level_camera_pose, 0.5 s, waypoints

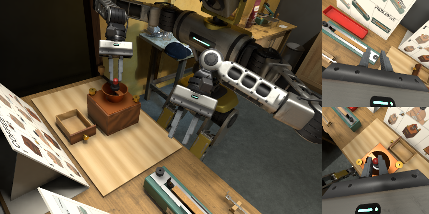R -82 449 709, 12 77 -63, -98 -1 -20, 17. L 116 427 438, -29 74 -61, -91 -1 42, 28. Base. Camera 643, 10 61 79, 99 -16 0
R480612427512577437402499480017 L529607360471574439409499542028 B500500500

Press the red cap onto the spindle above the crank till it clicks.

R480613427513576437402500480028 L529607359
